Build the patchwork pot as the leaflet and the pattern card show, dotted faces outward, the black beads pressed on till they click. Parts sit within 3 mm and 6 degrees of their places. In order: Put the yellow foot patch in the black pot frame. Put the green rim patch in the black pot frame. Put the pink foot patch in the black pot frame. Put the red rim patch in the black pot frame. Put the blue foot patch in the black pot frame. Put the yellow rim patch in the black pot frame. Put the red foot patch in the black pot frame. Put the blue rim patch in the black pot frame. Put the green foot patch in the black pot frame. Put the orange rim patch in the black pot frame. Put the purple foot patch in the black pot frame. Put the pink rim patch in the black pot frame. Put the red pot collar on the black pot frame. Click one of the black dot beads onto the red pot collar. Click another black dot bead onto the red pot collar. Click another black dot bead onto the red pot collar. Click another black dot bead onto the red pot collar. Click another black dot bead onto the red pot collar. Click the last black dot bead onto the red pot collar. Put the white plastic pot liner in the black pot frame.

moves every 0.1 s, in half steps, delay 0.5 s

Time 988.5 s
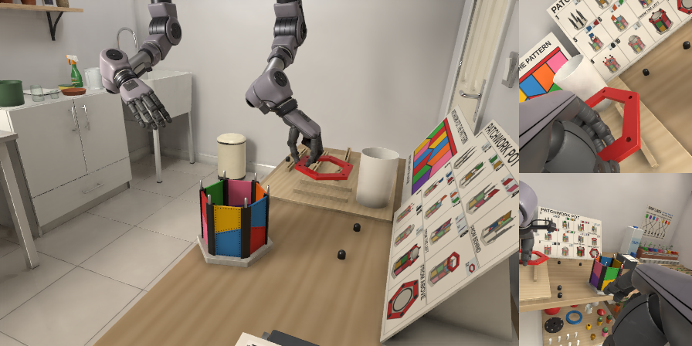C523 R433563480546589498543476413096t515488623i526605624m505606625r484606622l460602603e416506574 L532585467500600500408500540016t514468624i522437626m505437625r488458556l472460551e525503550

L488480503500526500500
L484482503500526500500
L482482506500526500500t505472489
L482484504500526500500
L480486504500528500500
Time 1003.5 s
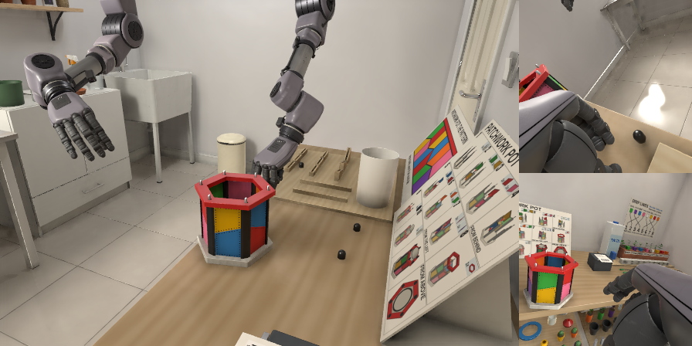C523 R418563422546589499544476413096t515488623i526605624m505606625r484606622l460602603e400506516 L508598445500600500579500561025t515473624i522433625m505433625r489459566l473462560e539486509

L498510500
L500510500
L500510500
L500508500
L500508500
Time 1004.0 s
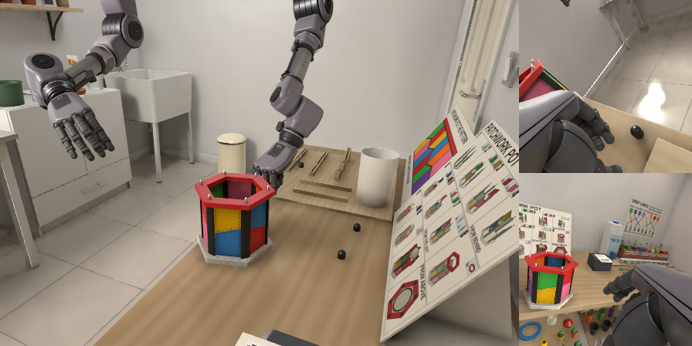C523 R418563422546589499544476413096t515488623i526605624m505606625r484606622l460602603e400506516 L508601445501600500579499561026t515474624i522433626m505433625r489460566l473462560e537488507

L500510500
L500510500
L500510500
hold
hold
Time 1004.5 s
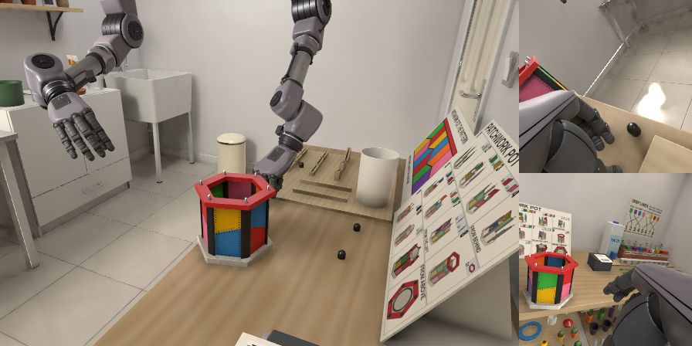C523 R418563422546589499544476413096t515488623i526605624m505606625r484606622l460602603e400506516 L508603445501600500579499561026t515474624i522433626m505433625r489460566l473462560e536490506

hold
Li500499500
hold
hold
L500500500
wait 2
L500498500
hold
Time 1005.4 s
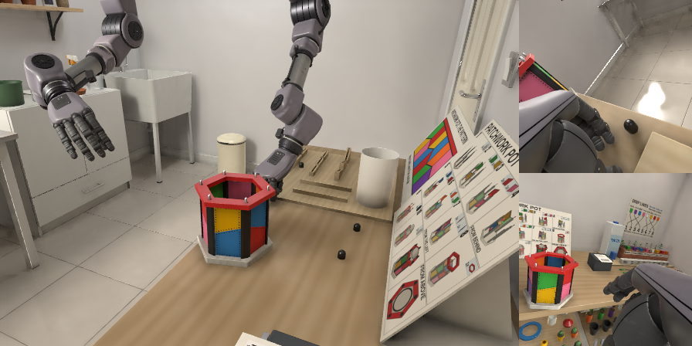C523 R418563422546589499544476413096t515488623i526605624m505606625r484606622l460602603e400506516 L508605445501600500579499561027t515474624i522432625m505433625r489460566l473462560e535491504

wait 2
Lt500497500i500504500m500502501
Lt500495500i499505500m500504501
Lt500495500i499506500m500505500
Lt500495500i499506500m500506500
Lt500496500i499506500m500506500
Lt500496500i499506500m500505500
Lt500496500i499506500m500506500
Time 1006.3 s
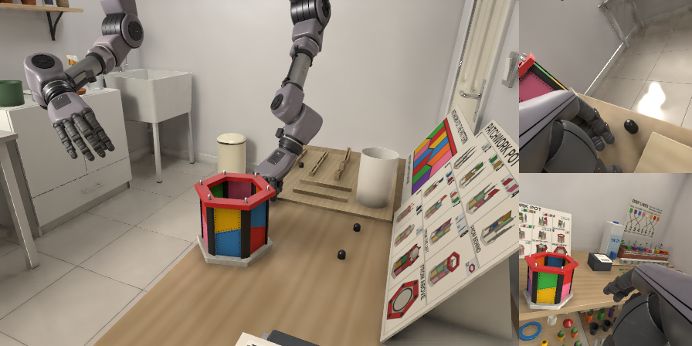C523 R418563422546589499544476413096t515488623i526605624m505606625r484606622l460602603e400506516 L508605445501600500579499561022t515472624i522435626m505434626r489460566l473462560e535491505

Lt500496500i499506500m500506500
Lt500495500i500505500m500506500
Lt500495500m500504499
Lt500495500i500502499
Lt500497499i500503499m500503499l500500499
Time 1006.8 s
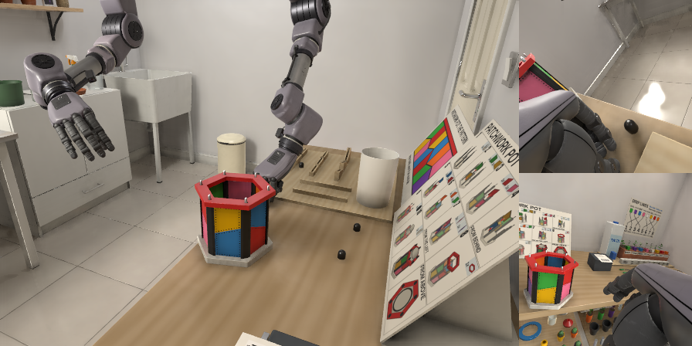C523 R418563422546589499544476413096t515488623i526605624m505606625r484606622l460602603e400506516 L508605445501600500579499561007t515465624i521444626m505443626r489460566l473462560e535491505

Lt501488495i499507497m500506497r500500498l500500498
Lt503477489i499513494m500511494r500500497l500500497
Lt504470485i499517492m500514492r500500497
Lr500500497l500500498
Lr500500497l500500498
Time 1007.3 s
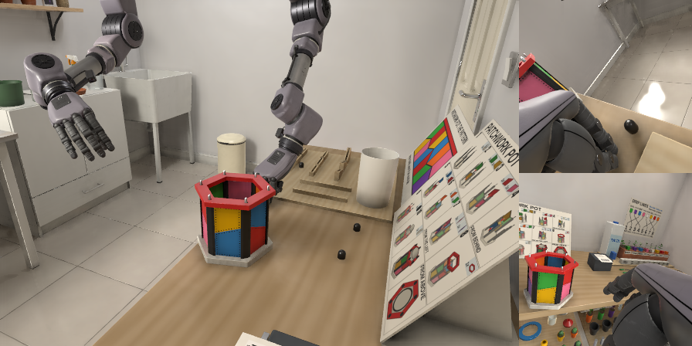C523 R418563422546589499544476413096t515488623i526605624m505606625r484606622l460602603e400506516 L508605445501600500579499561000t515460625i521448626m505449625r489460566l473462560e535491505

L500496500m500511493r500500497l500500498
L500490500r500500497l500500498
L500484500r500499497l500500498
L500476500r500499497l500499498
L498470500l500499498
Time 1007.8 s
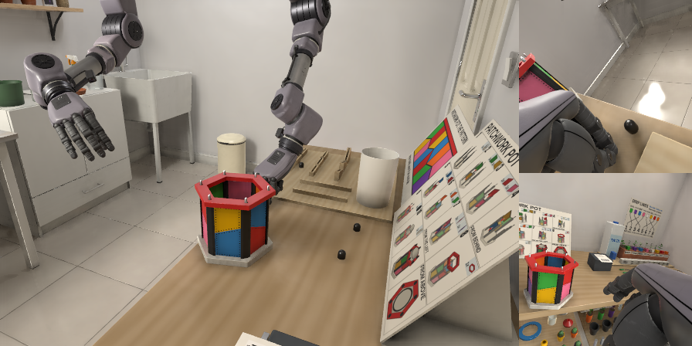C523 R418563422546589499544476413096t515488623i526605624m505606625r484606622l460602603e400506516 L508605445501600500579499561000t515456623i521449626m505454623r489459562l473462557e535491505

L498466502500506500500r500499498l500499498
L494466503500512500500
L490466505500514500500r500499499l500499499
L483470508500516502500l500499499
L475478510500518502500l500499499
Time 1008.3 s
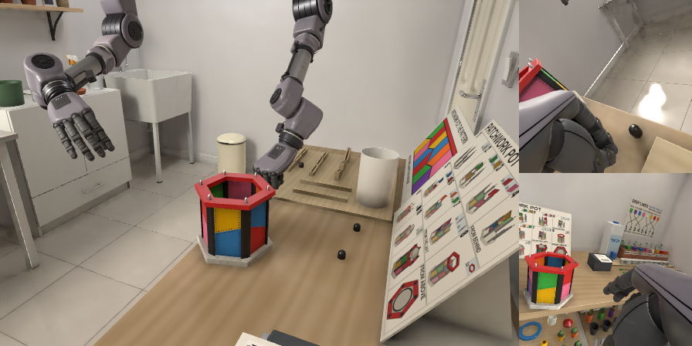C523 R418563422547589499544476413096t515488623i526605624m505606625r484606622l460602603e400506516 L508600445501600500579499561000t515455623i521449626m505454623r488459558l473462553e537489507

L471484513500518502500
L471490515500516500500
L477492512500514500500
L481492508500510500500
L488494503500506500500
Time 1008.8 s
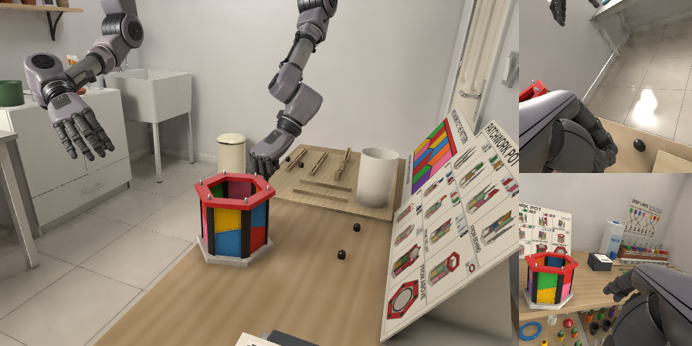C523 R418563422547589499544476413096t515488623i526605624m505606625r484606622l460602603e400506516 L505592447501600500586499551000t515455623i521449626m505454623r488457556l472460551e540484510

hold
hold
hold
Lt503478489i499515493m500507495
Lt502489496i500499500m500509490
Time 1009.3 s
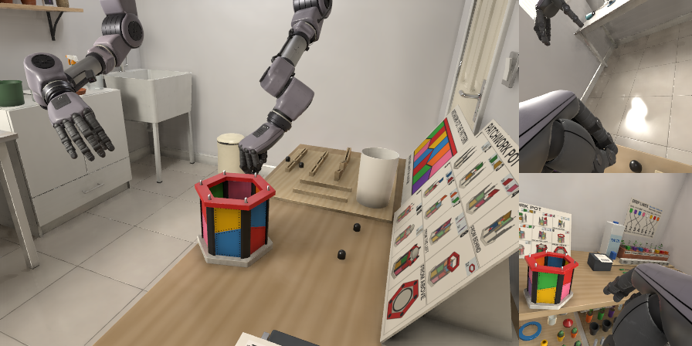C523 R418563422546589499544476413096t515488623i526605624m505606625r484606622l460602603e400506516 L499589449501600500592500540000t515455623i521449626m505454623r488457556l472460551e537485513

Lt500517504i502480504m500513474r500501503l500500501
Lt497542504i504458502m500509459r500502506l500501504
Lt496549501i504455498m500500462r500502508l500501504
Lt499538497i503469496m500492476r500502507l501503506
Lt502522495i502484496l500502506
Lr500500502
hold
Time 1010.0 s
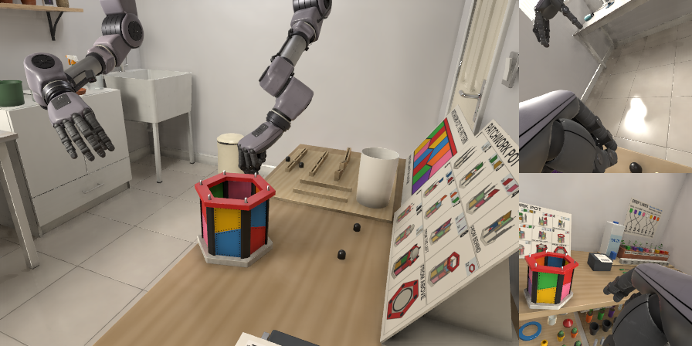C523 R418563422546589499544476413096t515488623i526605624m505606625r484606622l460602603e400506516 L499589449500600500592500539000t516462625i522436629m505463607r488458557l472460551e537485513

hold
Lt500501500
L500502500t500491502i500503501
L500506502t500487502i499507501
L498508502t500485501i499510501
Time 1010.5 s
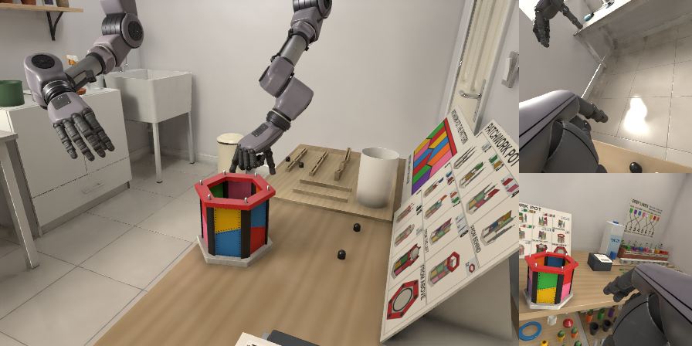C523 R418563422546589499544476413096t515488623i526605624m505606625r484606622l460602603e400506516 L499589449500600500592500539071t515512623i526395625m505457574r489460566l473463560e537485513

L498508500t500488500i499510500
L498508500t500490500i499510500
L500508500t500490500i499510500
L500508500502502502500t500489500i499510500
L500508500t500489500i499510500
L500506500500500500500t500491500i499511500
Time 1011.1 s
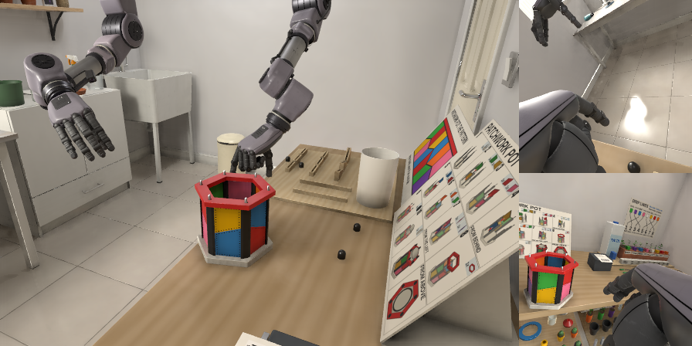C523 R418563422546589499544476413096t515488623i526605624m505606625r484606622l460602603e400506516 L498590450500600500592500539053t515498625i525404626m505457574r489460566l473463560e537485513

L500506502t500493500i499511500
L500508500t500494500i499511500
L500508500t500495499i499509498m500500499r500500499l500500499
L500508500t500501500i500502500m500499500r500500501
L500508500t500499500i500501500m500500501r500500501
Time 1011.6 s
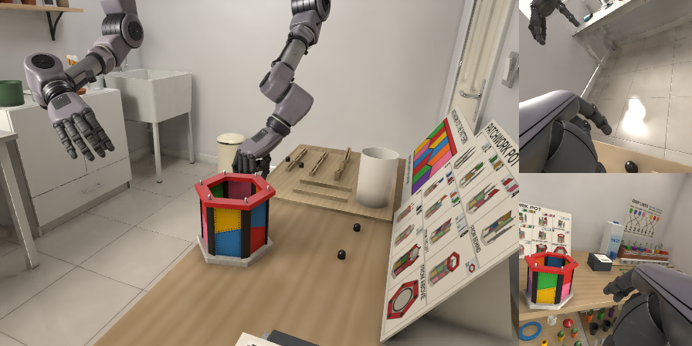C523 R418563422546589498544476413096t515488623i526605624m505606625r484606622l460602603e400506516 L498592450500600501592500539026t515481625i523422626m505457574r489460566l473463560e536487511

L498506500t500494499i499506499m500500499r500500499
Lt501482495i498518494m500500497r500500497l500499498
Lt500499500i500501500m500501500r500500499l500500501
Lt500506501i501492502m500500502r500500501l500500501
Lm500500502
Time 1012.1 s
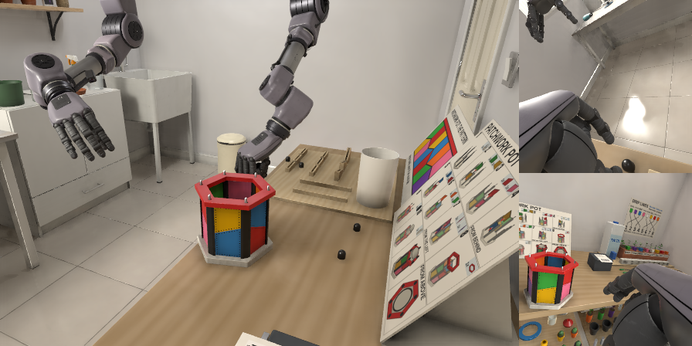C523 R418563422546589499544476413096t515488623i526605624m505606625r484606622l460602603e400506516 L498595450500600500592500539017t515476624i522432626m505456574r489460566l473463559e535488511

hold
hold
hold
hold
hold
